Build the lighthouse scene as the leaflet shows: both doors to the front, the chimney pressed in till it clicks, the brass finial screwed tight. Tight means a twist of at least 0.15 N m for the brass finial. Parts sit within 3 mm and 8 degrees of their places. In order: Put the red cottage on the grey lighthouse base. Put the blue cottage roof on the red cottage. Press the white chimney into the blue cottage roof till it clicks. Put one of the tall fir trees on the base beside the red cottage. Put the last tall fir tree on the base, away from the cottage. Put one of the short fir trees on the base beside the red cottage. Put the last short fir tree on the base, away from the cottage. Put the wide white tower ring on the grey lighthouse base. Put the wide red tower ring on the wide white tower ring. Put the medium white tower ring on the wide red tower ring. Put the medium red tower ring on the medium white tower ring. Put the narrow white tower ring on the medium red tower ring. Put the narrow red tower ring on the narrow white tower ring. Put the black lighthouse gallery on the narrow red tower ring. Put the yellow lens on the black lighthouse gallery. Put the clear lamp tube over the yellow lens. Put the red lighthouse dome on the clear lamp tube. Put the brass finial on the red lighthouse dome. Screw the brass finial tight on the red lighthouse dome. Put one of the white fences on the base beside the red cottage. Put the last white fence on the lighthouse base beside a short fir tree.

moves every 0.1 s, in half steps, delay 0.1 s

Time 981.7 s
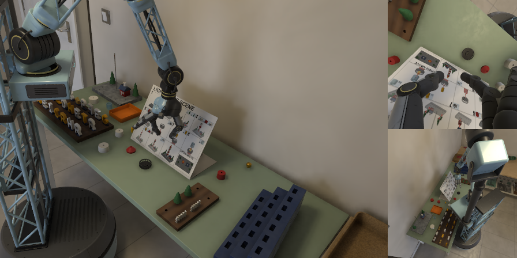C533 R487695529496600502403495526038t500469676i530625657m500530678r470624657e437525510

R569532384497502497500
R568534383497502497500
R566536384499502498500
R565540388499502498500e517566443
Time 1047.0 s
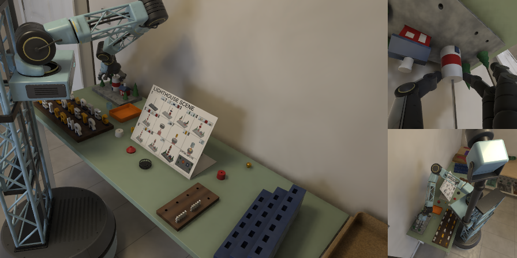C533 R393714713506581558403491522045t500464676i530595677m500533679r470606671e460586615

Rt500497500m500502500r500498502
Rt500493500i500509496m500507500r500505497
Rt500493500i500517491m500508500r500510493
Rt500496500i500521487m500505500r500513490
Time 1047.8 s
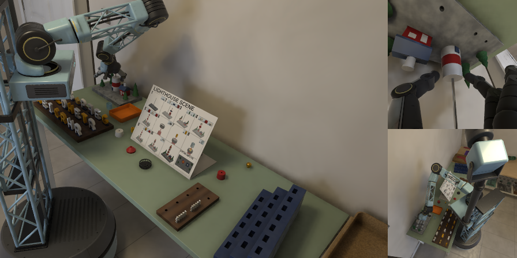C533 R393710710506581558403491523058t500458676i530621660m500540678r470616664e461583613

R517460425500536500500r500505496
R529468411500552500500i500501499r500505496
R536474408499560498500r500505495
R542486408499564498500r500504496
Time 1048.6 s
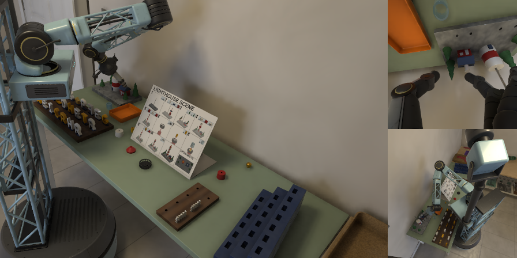C533 R411703674545582535450490586058t500458676i530625657m500540678r470619662e467587602

R560516419496566501500r500503497e516534476
R565514422497566503500r500503497e520530462
R569514424497566503500r500506495e520532453
R568512425497568500500r500507494e522526452
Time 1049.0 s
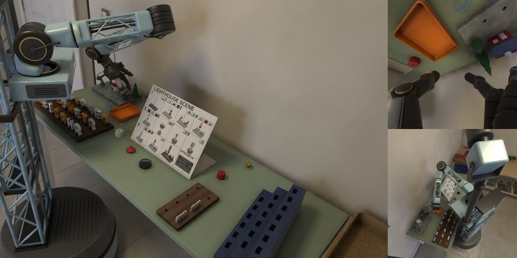C533 R425706658554583510494491599058t500458676i530625657m500540678r470618663e472593593

R569512427498568501500r500508493e521526442
R568518428498568501500r500503497e522534436
R568526428497570503500e520538435
R563532432500568503500e516538436
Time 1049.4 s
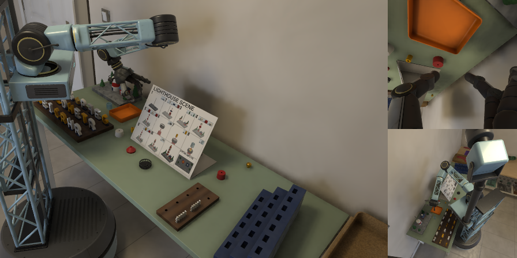C533 R439710642551584483543492590058t500458676i530625657m500540678r470624657e477599580

R561538436500566503500e515542432
R549544444500558503500e511542443
R537546457500546500500e507540459
R522542476500530500500e503536479
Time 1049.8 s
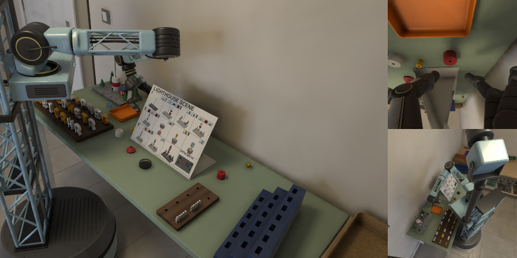C533 R450718630538585464576493564058t500458676i530625657m500540678r470624657e480608567

R511536488500514500500
R503520495500504500500
hold
hold
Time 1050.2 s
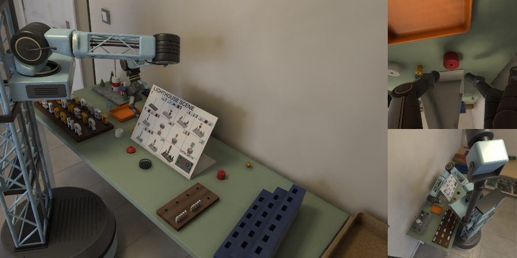C533 R451723629535585461581493559058t500458676i530625657m500540678r470624657e480612566

R498514501
R498528501e500522503
R498536501e500528503
R498534501t500502500m500498500e498526507
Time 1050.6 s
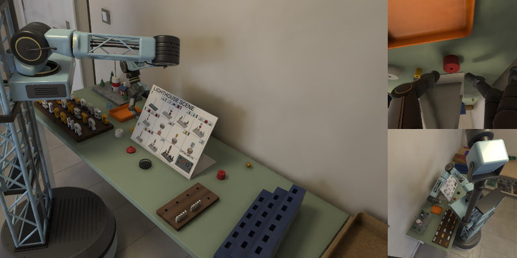C533 R451728629535585461580493559058t500458676i530625657m500540678r470624657e480615567

R500530500t500501500m500497499e498520507
R502524499t500504500i500496503m500493499r500496503e498518501
R500516497t500502500i500501500m500497500r500501500e500510497
R500508500t500505500i500501499m500496500
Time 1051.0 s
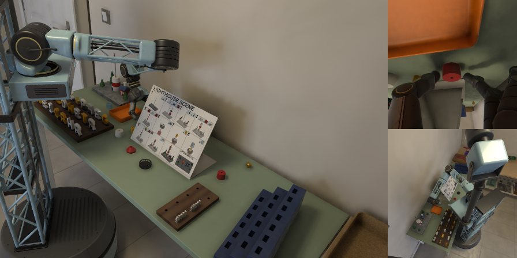C533 R451733629535585461580493559051t500461676i530622659m500535678r470622659e479619568

Rt500505500m500496500
R498500501t500505500
Rt500505500m500496500
Rt500505500m500496500
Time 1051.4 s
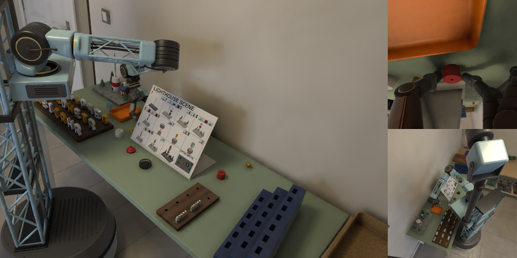C533 R451734629536585462580493559043t500465676i530624657m500531678r470625657e479619568

Rt500505500m500496500
Rt500502499i500499501r500499501
R500496500500502500500t500504499i500495505m500492498r500494505
R498476501500506500500t500506498i500493506m500488496r500493506
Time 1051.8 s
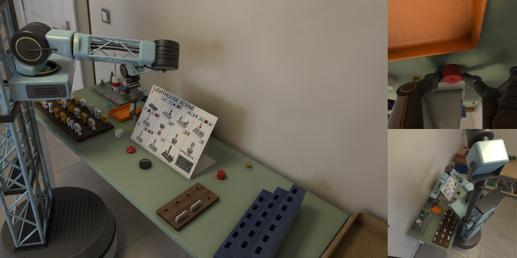C533 R451733629535585461581493559040t500467676i530623658m500531678r470623658e479619568

R494452508503512500500t500507498i500493506r500492506e500480497
R481432521503530500500t500508498i500492506m500488497r500492506e500458513
R470422536504550502500i500492506r500492506e499446533
R464420550504564502500i500492506r500492505
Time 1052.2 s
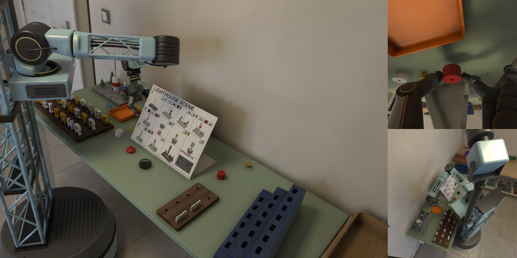C533 R447721633527586457591492541039t500467676i530614666m500529678r470613666e479611571

R461424552505570503500t500508498i500492505r500492505e493460532
R456430554505572503500i500492505r500492505e494452529
R452432558507572502500r500492505e494462524
R448434559507572499500i500494503r500492505e496480514
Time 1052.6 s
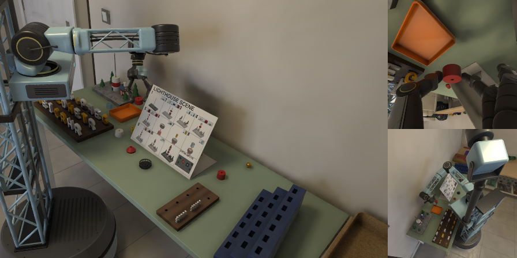C533 R437706644503589454599492491039t500467676i530605672m500529678r470604672e478602576

R449434557507572499500r500492504e498486504
R448436556507570499500i500496502e498486501
R448436559506570498500i500495502e498482501
R450434559506570498500r500498501e497474500
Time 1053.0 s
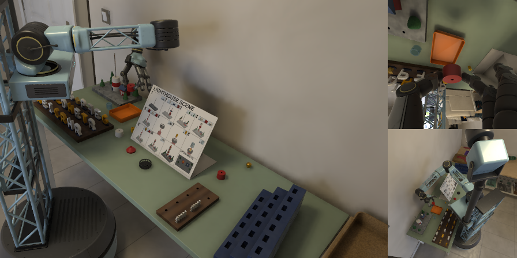C533 R426692656483591462582491443039t500467676i530599674m500529678r470596676e477598577

R453432556506566498500e496468501
R466448540504548499500i500497501e496472501
R480468525501530502500
R486480517501520502500e494468502
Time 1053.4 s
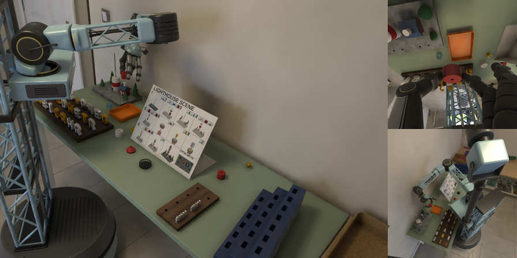C533 R418681664473592473556492418039t500467676i530595676m500529678r470595676e476592578

R488480516500518500500e487436509
R486478515500518500500e475402517
R489478518500518500500e466388519
R490478516503518500500e459388520
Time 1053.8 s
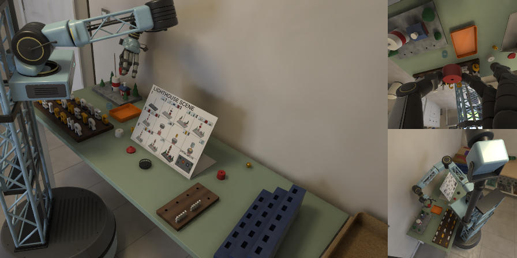C533 R415677668470593476545491411039t500467676i530594676m500529678r470595676e471574581

R487476519501522502500e453392522
R484474522500524500500e444392527
R484472527500526500500e438396532
R482470529500528500500e436402529
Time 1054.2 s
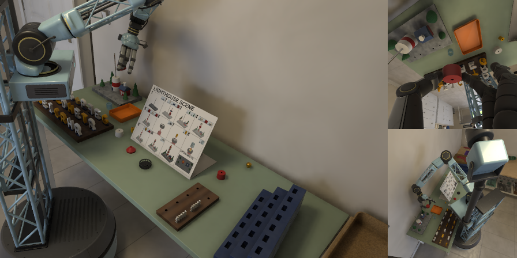C533 R412672673467593482529491405039t500467676i530594676m500529678r470595676e460552587

R484470527501528502500e434412528
R479470531501532502500e426412530
R476466542500540503500e411408538
R472460550501546504500e401410541
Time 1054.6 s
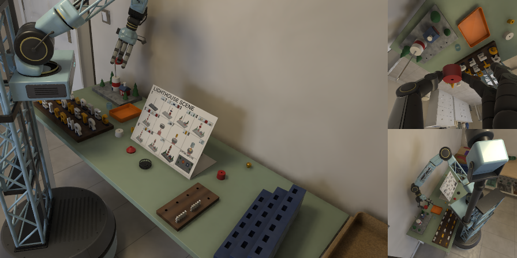C533 R407666680462592490505492400039t500467676i530594676m500529678r470595676e444533594

R472464559502548506500e401422541
R473470563502552506500e403438544
R472476569504554507500e407450546
R470484576505554509500e413462546
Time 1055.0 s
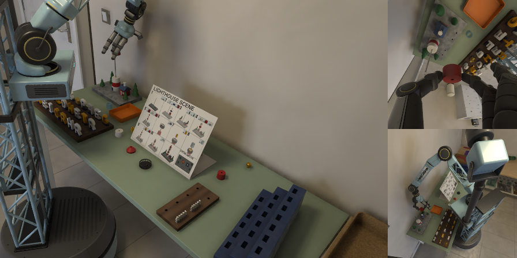C533 R401659694458590507468492406039t500467676i530594676m500529678r470595676e423519603

R472490580506554510500e421474547
R476506576509552511500e440488544
R478518566509546508500e462500538
R485528544507530505500e479508531
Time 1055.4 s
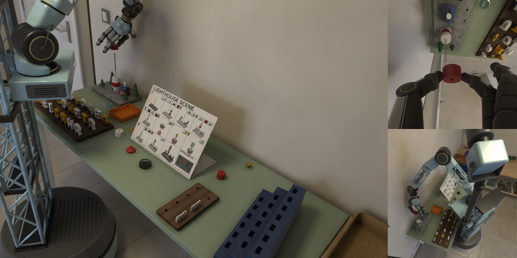C533 R395660710458586527436493423039t500467676i530594676m500529678r470595676e410516613

R493530522504516505500e490512528
R495522507
R497510500
R500502497502500499500
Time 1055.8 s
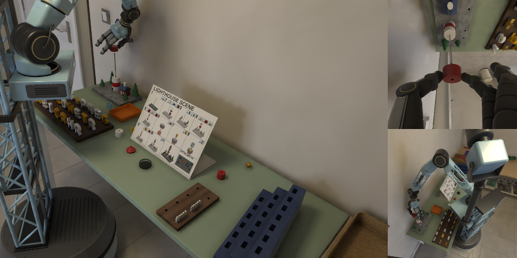C533 R394664713458585531431492428039t500467676i530594676m500529678r470595676e408518617

hold
hold
R500510500
R502520499e496508514
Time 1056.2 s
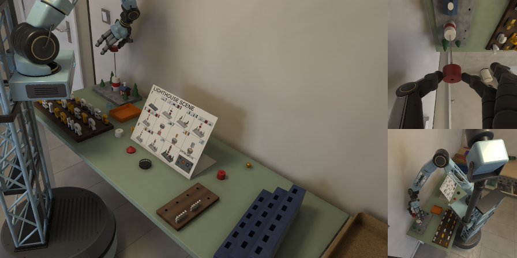C533 R394665713458585532431493428039t500467676i530594676m500529678r470595676e409518617

R503524500e494510518
R501526502e496512520
R500536500e497518524
R502550496e501524531
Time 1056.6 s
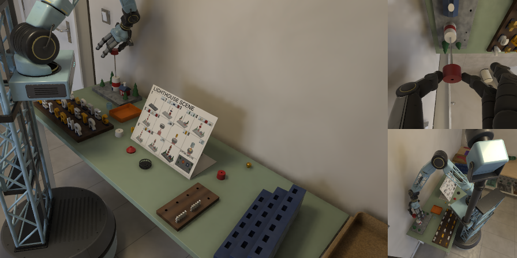C533 R395671713458585532431493428039t500467676i530594676m500529678r470595676e408521621

R500570497
R500588497
R504598499
R504596499
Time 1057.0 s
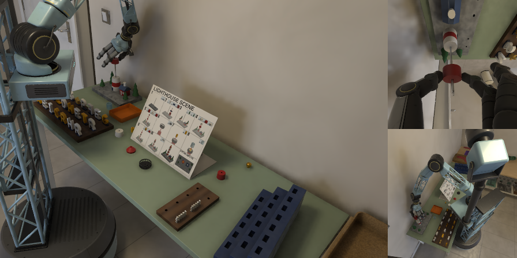C533 R395688713458585531431493428039t500468676i530594676m500529678r470595676e414532629

R503590497
R500582497
R500560497
R502538499
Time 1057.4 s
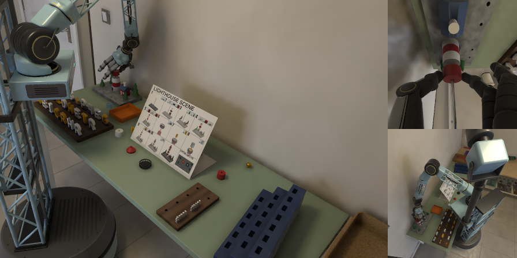C533 R395705713458585531431493428039t500468676i530594676m500529678r470595676e422545635

R502516499
hold
hold
R500500500
hold
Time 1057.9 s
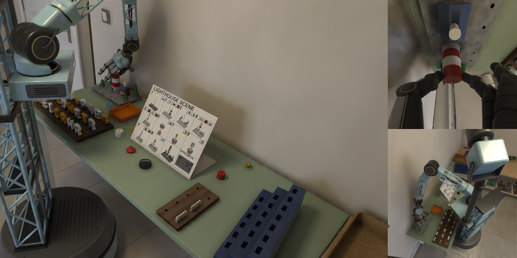C533 R395707713458585532431493428039t500468675i530594676m500530678r470595676e423546635

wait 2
R500500500500502500500t500506499m500490497
Rt500502500m500496499
Rt500499500m500500501
Rm500501500
Rt500499500
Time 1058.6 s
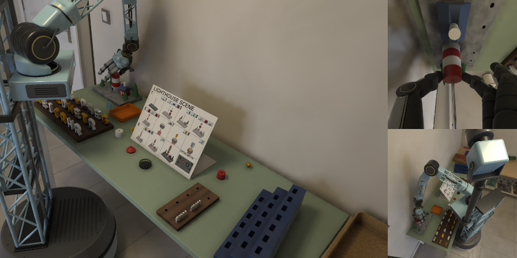C533 R395707713458585532431493428040t500467676i530594676m500531678r470595676e423546635

Rt500499500
R500498500500498500500t500497500m500502500
Rt500493500i500507497m500506500r500507497
Ri500516491m500506500r500517491
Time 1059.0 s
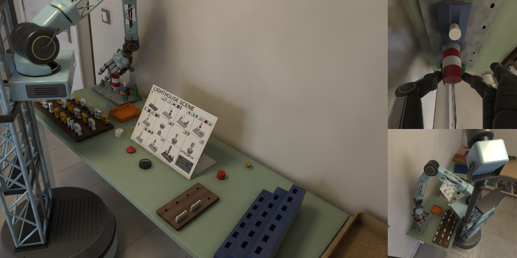C533 R395707713458585532431493428046t500464676i530595676m500534678r470596676e422546635

Rt500496500i500517491m500504500r500522486
R500496497i500516490r500519487
R509482487i500513491r500512490
R518468469i500512491r500508493
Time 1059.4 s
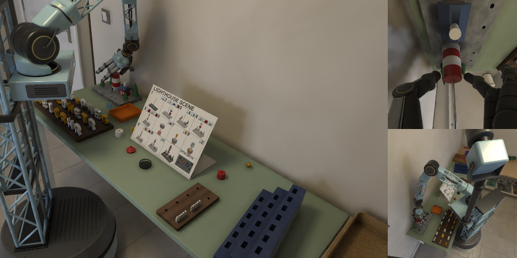C533 R395706712458585531431493428054t500460676i530615664m500537678r470619662e422545634

R526466435i500509493r500505496
R528476401r500504497
R528490380
R529500369497498500500i500501499
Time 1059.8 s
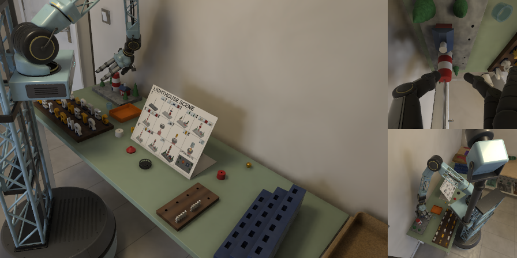C533 R401701694459585532431494428054t500460676i530624658m500537678r470624658e429537621

R527506366r500501499
R524508366e556488409
R523510364500498500500r500503497
R522510367499496498500
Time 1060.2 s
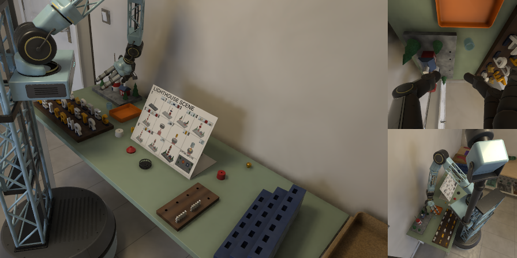C533 R407702666459586531432494427054t500460676i530624657m500537678r470623659e441535602

R519510370
R519512370496498498500
R522516367
R522518370496498498500
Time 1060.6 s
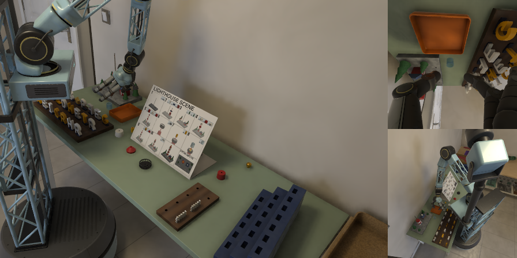C533 R412704638460587530433494426054t500460676i530625657m500537678r470622659e450534583

R522520373496496498500e525506422
R520522374496494498500
R523532374497490497500
R527542381496486495500
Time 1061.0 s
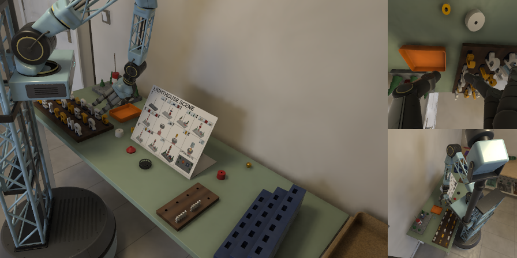C533 R416708615460588528435494424054t500460676i530625657m500537678r470622659e454535569

R526550398495486497500
R521554418495486497500
R514550449495490497500
R509542477
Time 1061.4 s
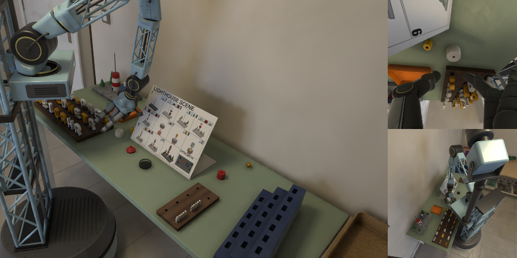C533 R422720594460589522443495418054t500460676i530625657m500537678r470622659e462544559

R505526493
R503510500499498498500
hold
hold
